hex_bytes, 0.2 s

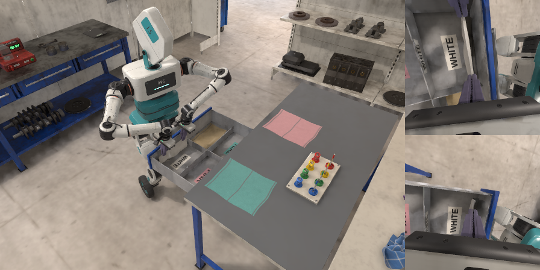R -270 1245 1201, -18 97 15, -75 -23 62, 2. L -158 1246 1336, -18 97 15, -75 -23 62, 2. Base. Camera 2052, -2 67 74, 100 2 0

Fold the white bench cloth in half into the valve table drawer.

7F475383C7C37F9800FC980275583E7C77FD7FFFFF800800800
